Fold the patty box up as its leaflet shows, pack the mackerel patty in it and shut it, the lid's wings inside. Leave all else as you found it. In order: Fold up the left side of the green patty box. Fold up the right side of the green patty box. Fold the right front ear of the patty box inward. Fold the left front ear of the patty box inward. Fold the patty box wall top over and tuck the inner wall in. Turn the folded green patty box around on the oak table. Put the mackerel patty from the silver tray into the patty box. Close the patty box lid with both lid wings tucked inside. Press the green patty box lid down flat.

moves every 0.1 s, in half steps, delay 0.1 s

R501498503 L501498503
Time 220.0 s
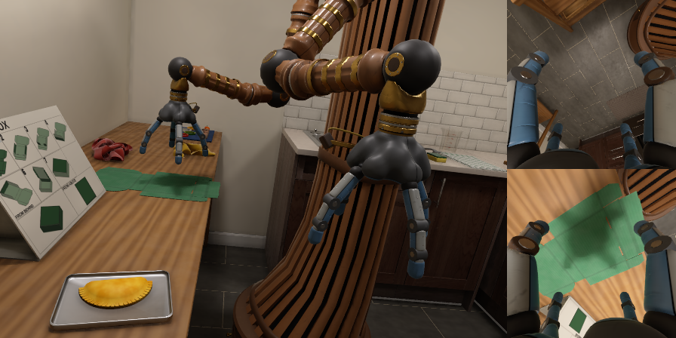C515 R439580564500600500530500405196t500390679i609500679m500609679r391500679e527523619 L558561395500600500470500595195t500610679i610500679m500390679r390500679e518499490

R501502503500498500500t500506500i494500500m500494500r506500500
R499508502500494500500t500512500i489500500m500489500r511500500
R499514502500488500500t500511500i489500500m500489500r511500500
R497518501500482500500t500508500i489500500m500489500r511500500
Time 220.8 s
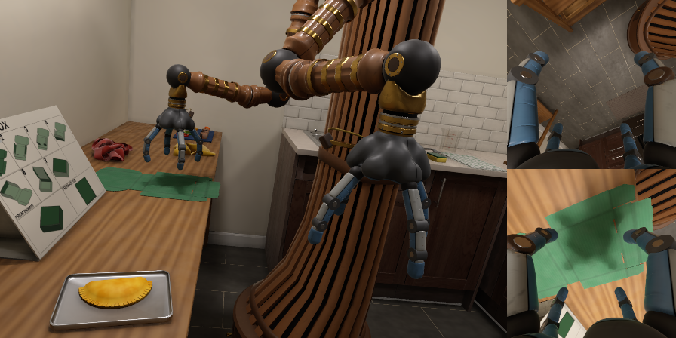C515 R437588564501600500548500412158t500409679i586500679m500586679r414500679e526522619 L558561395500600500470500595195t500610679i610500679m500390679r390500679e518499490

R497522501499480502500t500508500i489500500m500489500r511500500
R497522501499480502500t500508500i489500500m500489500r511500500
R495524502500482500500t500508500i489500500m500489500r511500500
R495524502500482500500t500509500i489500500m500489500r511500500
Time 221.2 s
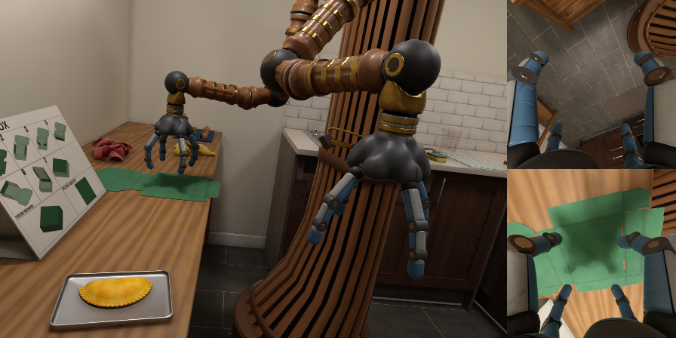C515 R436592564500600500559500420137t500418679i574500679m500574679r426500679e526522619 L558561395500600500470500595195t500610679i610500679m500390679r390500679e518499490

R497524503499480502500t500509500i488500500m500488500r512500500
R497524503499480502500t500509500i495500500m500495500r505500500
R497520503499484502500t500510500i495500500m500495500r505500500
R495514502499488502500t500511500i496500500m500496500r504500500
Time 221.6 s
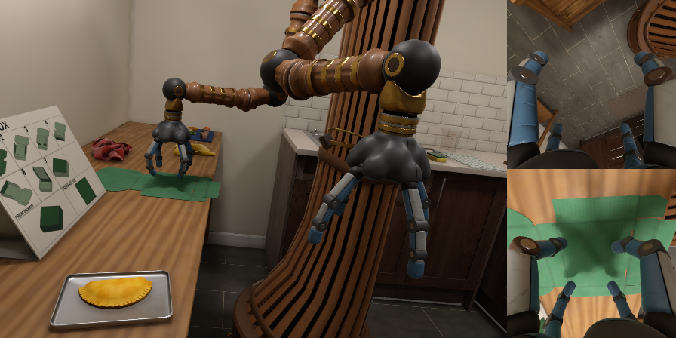C515 R435598564500600500571500429115t500429679i563500679m500563679r437500679e525522618 L558561395500600500470500595195t500610679i610500679m500390679r390500679e518499490

Rt500502499i494500499m500494499r506500499
R501500503500498500500t500509498i483500496m500483496r517500496
Rt500504500i500500499m500500499r500500499
Rt500508499i494500499m500494499r506500499
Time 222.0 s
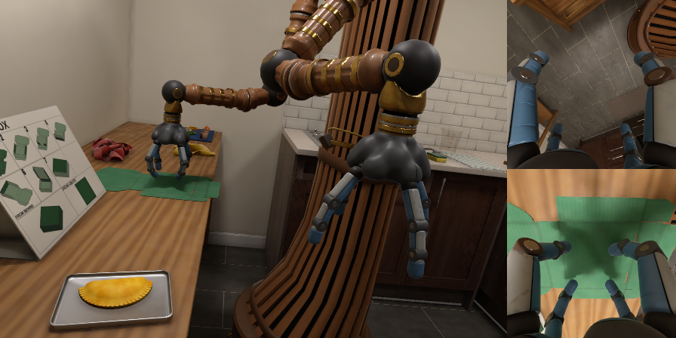C515 R435599564500600500574500432094t500439678i552500677m500552677r448500677e524522618 L558561395500600500470500595195t500610679i610500679m500390679r390500679e518499490

Rt500500501i508500502m500508502r492500502
hold
hold
hold
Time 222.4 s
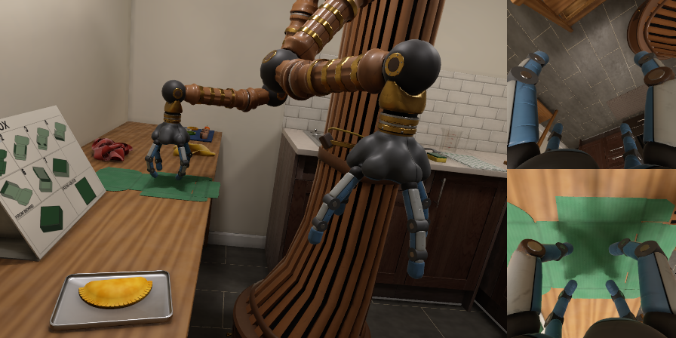C515 R435599564500600500574500432099t500440679i559500679m500559679r441500679e524522618 L558561395500600500470500595195t500610679i610500679m500390679r390500679e518499490

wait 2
R503504503
R503508503
R503510503
R501508503
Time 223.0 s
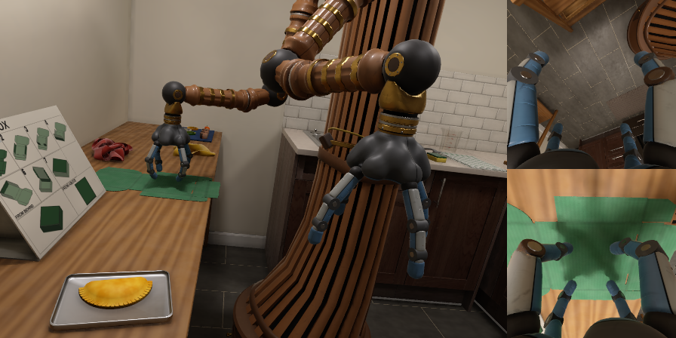C515 R435601564500600500574500432099t500440679i559500679m500559679r441500679e524522618 L558561395500600500470500595195t500610679i610500679m500390679r390500679e518499490

R503510503
R504510502
R501510503
R501508503
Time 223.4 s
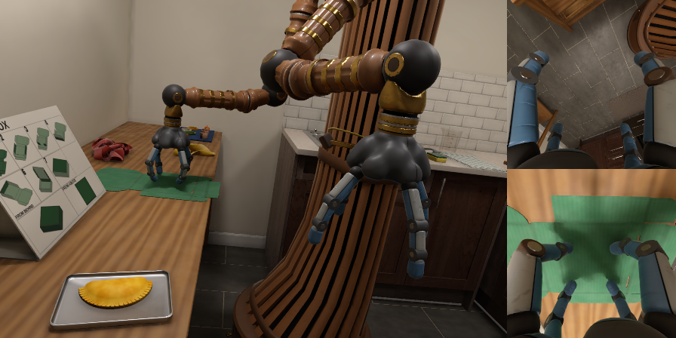C515 R435603564500600500574500432099t500440679i559500679m500559679r441500679e524522618 L558561395500600500470500595195t500610679i610500679m500390679r390500679e518499490

R501508503
R501510503
R501510503
R501508503
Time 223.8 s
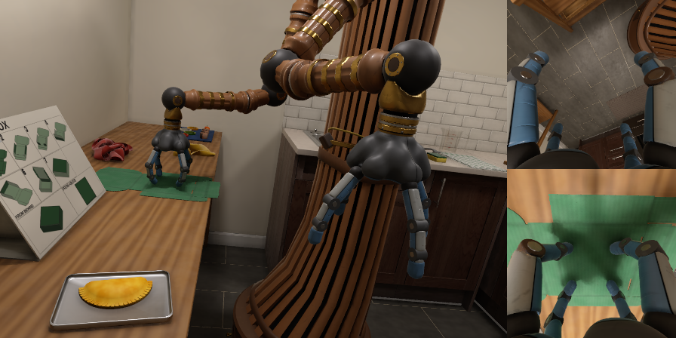C515 R435606564500600500574500432099t500440679i559500679m500559679r441500679e524522618 L558561395500600500470500595195t500610679i610500679m500390679r390500679e518499490

R499508502
R501508503
R501510503
R501498503
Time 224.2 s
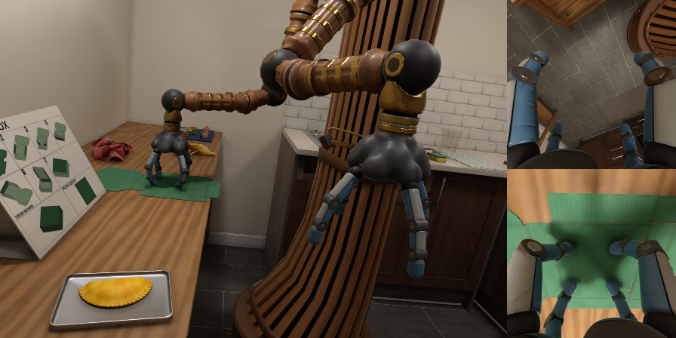C515 R435607564500600500574500432099t500440679i560500679m500559679r441500679e523522617 L558561395500600500470500595195t500610679i610500679m500390679r390500679e518499490

Rr499500500
hold
hold
hold
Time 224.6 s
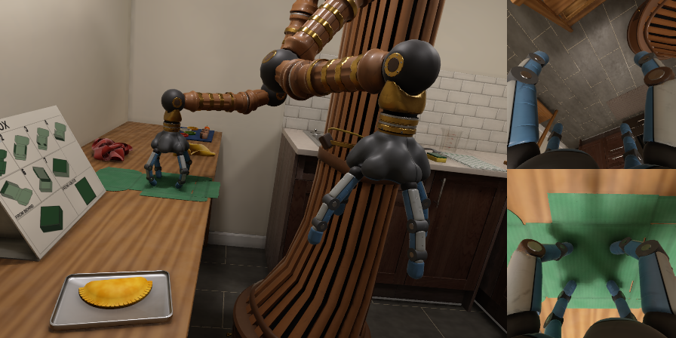C515 R435607564500600500574500432100t500440679i560500679m500560679r440500679e524522617 L558561395500600500470500595195t500610679i610500679m500390679r390500679e518499490

hold
R504502502
R504508502
R501512503
hold
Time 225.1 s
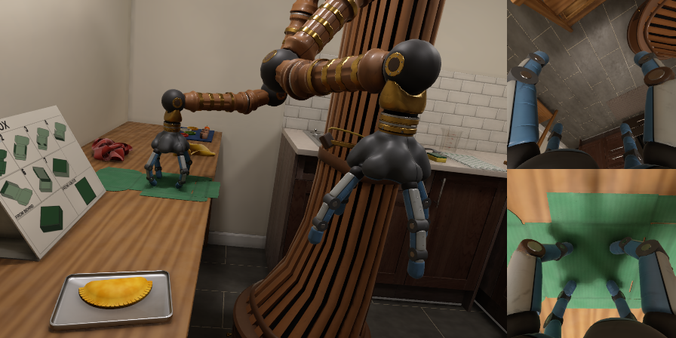C515 R435607564500600500574500432099t500441679i560499679m500559679r441500678e523521617 L559561395500600500470500595195t500610679i610500679m500390679r390500679e518499490

R503510503
hold
R505508504i500501501m499501501r499501501
R511508505
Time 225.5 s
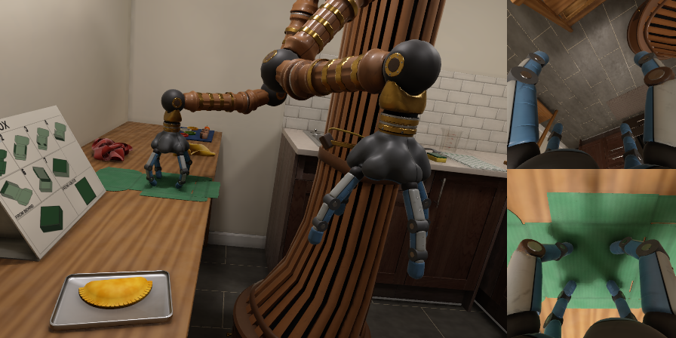C515 R435607564500600500574500432099t500441679i560499679m500559679r441500678e523522617 L558561395500600500470500595195t500610679i610500679m500390679r390500679e518499490

R520508504m499502501
R529508503
R535508504i501503501
R537510505i502503500m501503500r501502500
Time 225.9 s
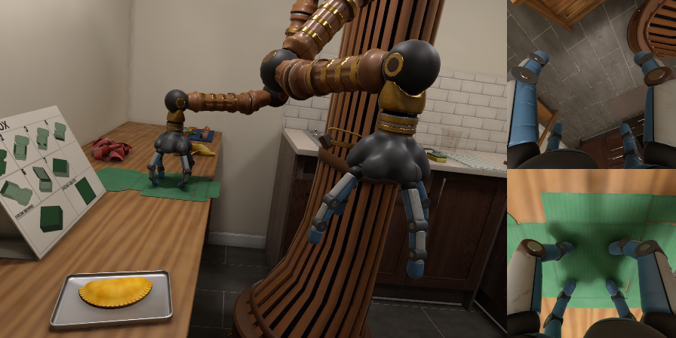C515 R439607564500600500574500432099t500440679i557499679m499558679r439499679e527523620 L558561395500600500470500595195t500610679i610500679m500390679r390500679e518499490

R537510505i503503500m502503500
R537510505i504503500r502502500
R534508506i505502501m502504501
R534510506i505502501
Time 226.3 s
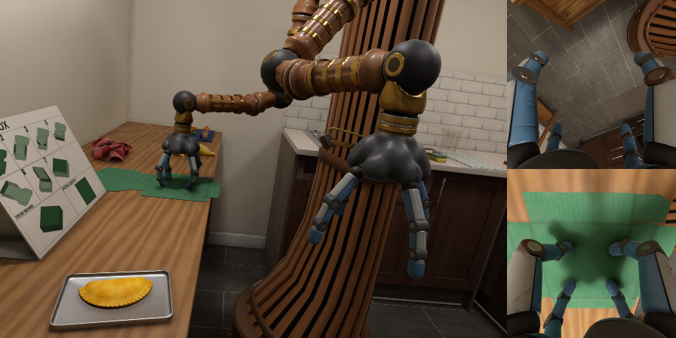C515 R445607564499600500573500432099t500440679i558501678m499559678r439500679e532524623 L558561395500600500470500595195t500610679i610500679m500390679r390500679e518499490

R535510504i505501501m502503501
R537510505r502501500
R537510505i505501502m502504501r502501500
R537510505i505501502
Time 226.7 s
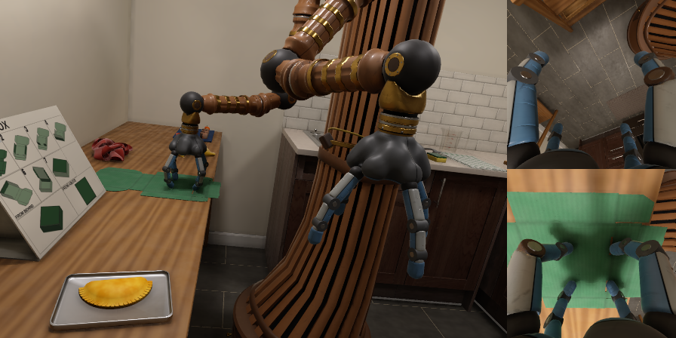C515 R452607564500600500573500432099t500440679i559500678m500559679r440500679e536525626 L558561395500600500470500595195t500610679i610500679m500390679r390500679e518499490

R537510505i506502502m502504501r502501500
R536510507
R534510506r502501500
R528510505i507502501
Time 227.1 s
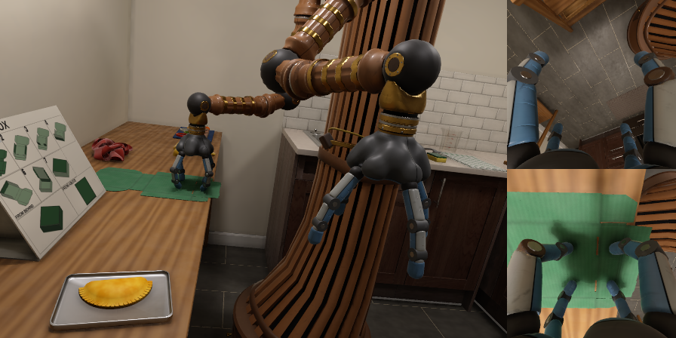C515 R457607564500600500574500432100t500440679i558500679m500560679r441500679e539525628 L558561395500600500470500595195t500610679i610500679m500390679r390500679e518499490

R522510505
Ri507503501
hold
hold
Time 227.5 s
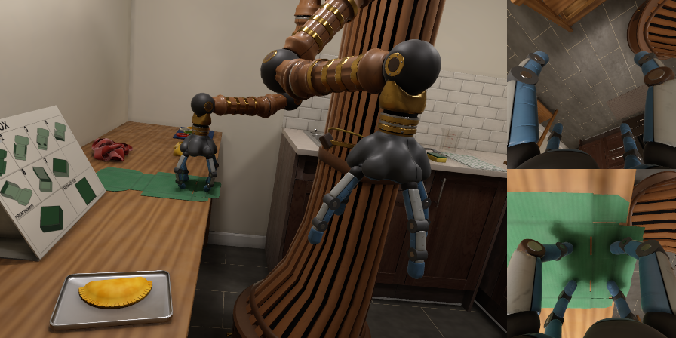C515 R460607565500600500574500432100t500440679i560500679m500560679r441500679e541525630 L558561395500600500470500595195t500610679i610500679m500390679r390500679e518499490

Rr500501500 Lt500494503i497500501m500503501r503500501
Lt500463511i482499507m500518507r518499507
Lt500425510i454497512m499546512r546498512
Ri505502502 Lt500396492i430495509m499570509r570497509
Rm501503501 Lt500402472i435496502m499565502r565497502
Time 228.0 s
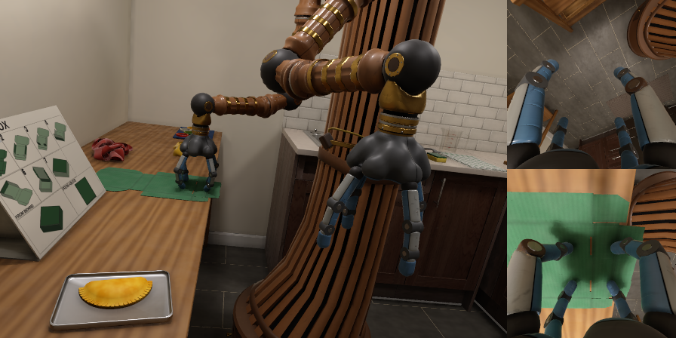C515 R460607565500600500573500432100t500440679i561500679m500560679r441500679e541525630 L558561395500600500470500595085t500535690i570497690m499430690r430498690e518499490

Ri504502502r499500501 Lt500440473i461498499m500537499r538498499
Lt500476485i486499499m500514499r514499499
Lt500493494i502500500m500498500r498500500
Lt500504503i498501493m500506493r506501493
